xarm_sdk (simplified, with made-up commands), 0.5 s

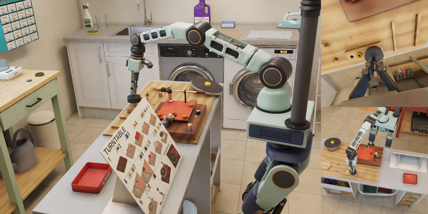R 759 -88 129, 19 5 -98, -17 99 2, 6. Base. Camera -166 1358 803, 43 -80 -42, -89 -45 -6
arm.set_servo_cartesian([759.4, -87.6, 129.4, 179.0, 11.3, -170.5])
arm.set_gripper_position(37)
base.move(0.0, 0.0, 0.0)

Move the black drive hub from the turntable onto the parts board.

arm.set_servo_cartesian([758.3, -86.7, 120.5, 180.0, 10.7, -170.3])
arm.set_gripper_position(0)
